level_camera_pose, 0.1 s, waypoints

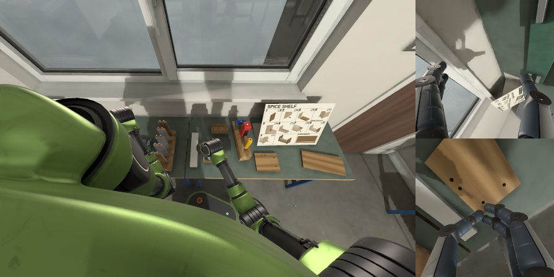R -6 828 311, 11 99 0, 83 -10 -55, 0, tips 0 -10 145, 12 7 147, -12 1 145. L -485 656 469, -38 61 69, -46 53 -72, 126, tips 0 75 145, 12 -74 147, -12 -74 147. Base. Camera 893, 0 88 47, 100 0 0
R498707328511599500583490445000t500500500i500500500m500500500 L379664367462561569454553428126t500500500i500500500m500500500 B500500500

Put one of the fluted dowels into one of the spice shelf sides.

R498708328511599500583491445001t500501500i500496498m500501500 L379664367461561569455553428126
